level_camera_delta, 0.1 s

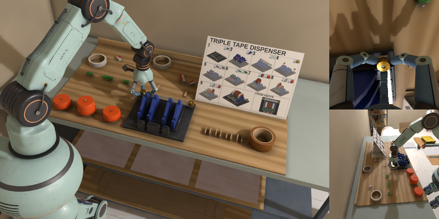R -67 994 1145, 0 100 0, 81 0 59, 31, tips 0 -24 132, 20 12 132, -21 12 132. Base. Camera 1035, 2 69 72, 100 -3 0

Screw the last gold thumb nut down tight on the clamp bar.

R500500500500445500501t500500501i501501501m500501501
